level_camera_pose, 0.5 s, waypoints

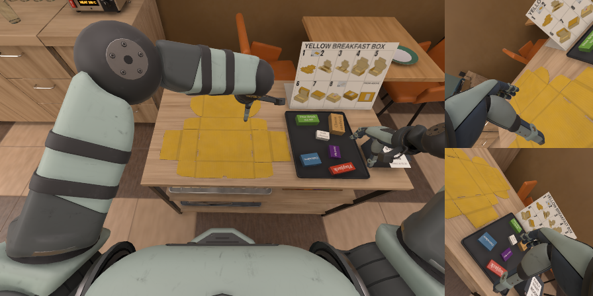R 414 477 266, 3 100 -8, -8 8 99, 81, tips 13 -10 103, 18 89 104, 3 89 105, -11 90 102. L 75 465 427, 0 100 0, 0 0 -100, 81, tips 13 10 103, 18 -89 104, 3 -89 105, -11 -90 102. Base. Head 0 60. Camera 1466, 0 87 50, 100 0 0
R603619317503600492492508599081t500500500i500500500m500500500r500500500 L519616357500600500500500400081t500500500i500500500m500500500r500500500 B500500500 E500500

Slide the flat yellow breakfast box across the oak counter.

R581649344514598485470519594081
